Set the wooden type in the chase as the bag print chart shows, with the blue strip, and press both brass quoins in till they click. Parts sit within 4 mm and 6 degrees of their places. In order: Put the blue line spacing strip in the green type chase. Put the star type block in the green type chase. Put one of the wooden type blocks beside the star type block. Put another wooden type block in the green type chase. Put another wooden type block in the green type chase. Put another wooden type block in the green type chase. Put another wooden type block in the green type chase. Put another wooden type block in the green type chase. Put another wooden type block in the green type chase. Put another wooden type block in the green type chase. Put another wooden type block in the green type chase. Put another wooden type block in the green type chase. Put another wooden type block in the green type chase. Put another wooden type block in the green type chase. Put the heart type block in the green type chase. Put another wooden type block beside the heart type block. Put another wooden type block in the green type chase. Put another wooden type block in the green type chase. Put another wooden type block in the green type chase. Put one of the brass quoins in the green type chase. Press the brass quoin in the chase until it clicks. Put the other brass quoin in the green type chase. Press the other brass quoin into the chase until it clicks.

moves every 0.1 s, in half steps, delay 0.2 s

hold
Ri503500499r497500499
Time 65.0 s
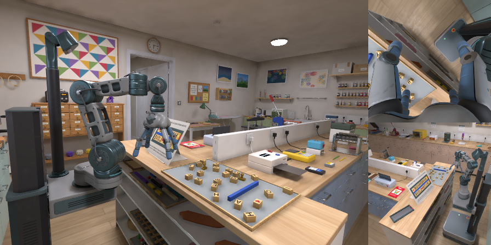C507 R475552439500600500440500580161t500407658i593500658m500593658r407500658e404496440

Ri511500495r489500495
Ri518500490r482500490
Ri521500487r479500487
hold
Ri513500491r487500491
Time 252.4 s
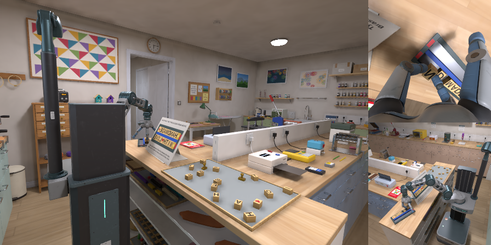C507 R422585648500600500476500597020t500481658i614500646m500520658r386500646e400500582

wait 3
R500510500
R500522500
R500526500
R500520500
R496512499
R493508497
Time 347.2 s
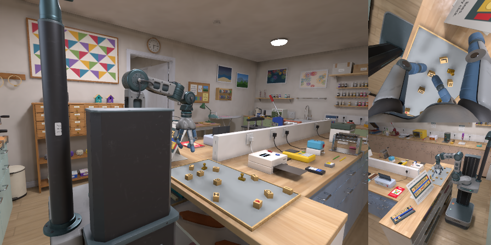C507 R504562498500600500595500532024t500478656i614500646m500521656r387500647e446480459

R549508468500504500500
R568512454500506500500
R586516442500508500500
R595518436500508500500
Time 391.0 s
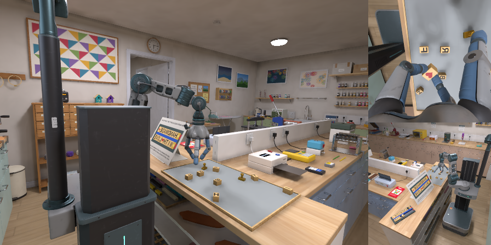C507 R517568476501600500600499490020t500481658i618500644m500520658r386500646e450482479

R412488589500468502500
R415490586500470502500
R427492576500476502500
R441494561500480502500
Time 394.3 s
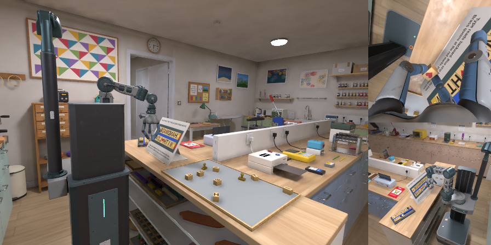C507 R446565561500600500596500528020t500481658i618500644m500520658r386500646e380480539

R483502526500494500500
R467506549500488500500
R453508571500484500500
R442508589500480500500
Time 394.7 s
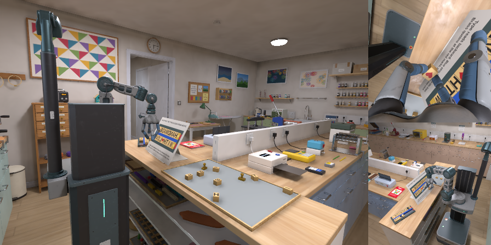C507 R445565563499600500596501529020t500481658i618500644m500520658r386500646e380480539

R436508598502478500500
R435510603502476500500
R433510603502476500500
R433510603500476500500
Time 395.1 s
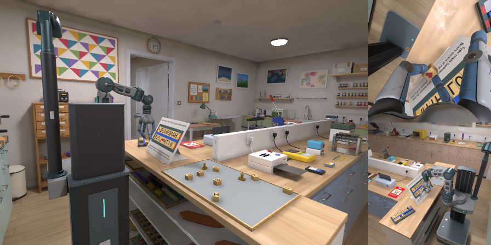C507 R433567581500600500591501542020t500481658i618500644m500520658r386500646e377481542

R435510603502476500500
R435510603502476500500
R437510602502474502500
R439514604502470502500
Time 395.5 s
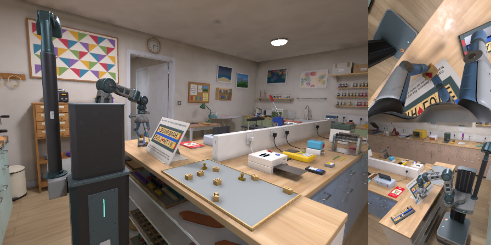C507 R419569602500600499582501557020t500481658i618500644m500520658r386500646e377482549

R443516605502466500500
R450520606502458500500
R459524604502448502500
R481530591502440502500
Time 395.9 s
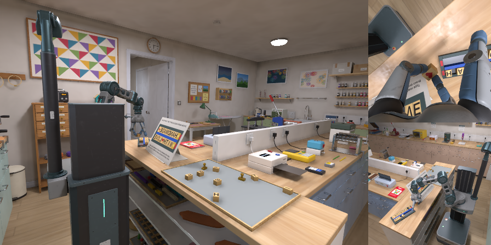C507 R406572624500600499568501573020t500481658i618500644m500520658r386500646e377486562

R501532577502436502500
R514532562502434500500
R523532555504434499500
R523530546504440501500
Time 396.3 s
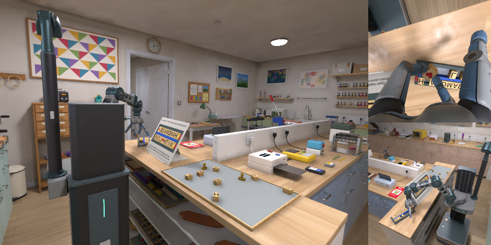C507 R401578644499600499533501595020t500481658i618500644m500520658r386500646e381494578

R522526537502450502500
R515518526502464500500
R509510515502478500500
R504504507502490500500
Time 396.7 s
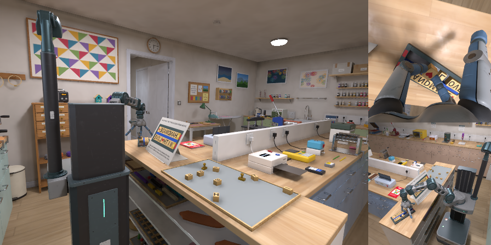C507 R405584654499600500490500599020t500481658i618500644m500520658r386500646e386502587

hold
R500500500
hold
hold
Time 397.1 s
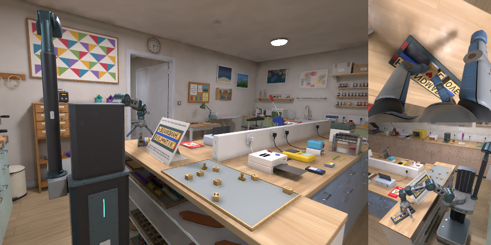C507 R406585656499600500479500598020t500481658i618500644m500520658r386500646e388504588

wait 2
R498512500501498494500
R496524499502496487500
R494526499502498487500
R498520498502500489500
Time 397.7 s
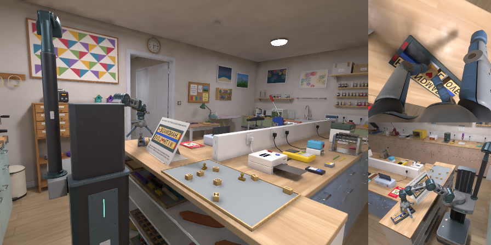C507 R406586656501600501479500598020t500481658i618500644m500520658r386500646e387503588

R504512499
R504506501
R504508501
R502510502500500502500
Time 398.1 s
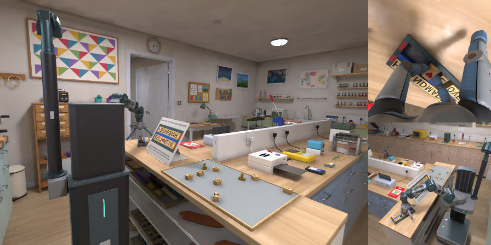C507 R406591656508600502478500598020t500481658i618500644m500520658r386500646e383503589

R501512504499500506500
R501514506498500511500
R500512512496500511500
R499506516498500509500
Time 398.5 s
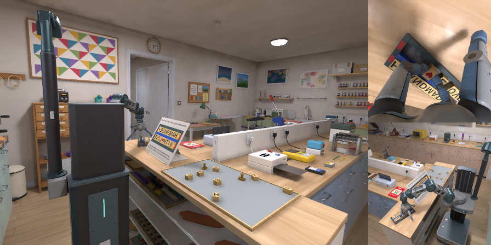C507 R406593656506600502478500598020t500481658i618500644m500520658r386500646e385505590

R496502519
R495502517500500502500
R496502513
R500500510
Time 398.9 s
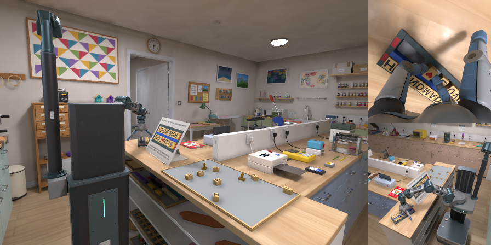C507 R406594660500600500478500598020t500481658i618500644m500520658r386500646e388509593

hold
hold
hold
Rt500501500m500497499
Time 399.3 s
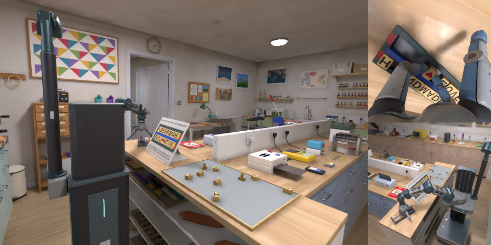C507 R406595662500600500478500598020t500481658i618500644m500520658r386500646e388511594

Rt500499500m500499500
Rt500498500m500502500
Rt500496500m500505500
hold
hold
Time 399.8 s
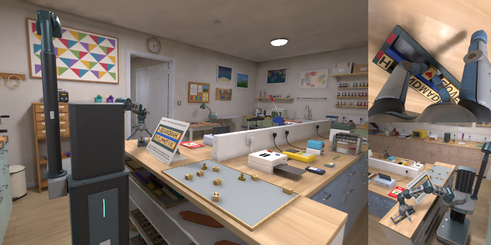C507 R406594662500600500478500598023t500479658i618500644m500521658r386500646e388511594

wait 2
R498500500
hold
Rm500502500
R500500500
hold
R500498500
R500486500
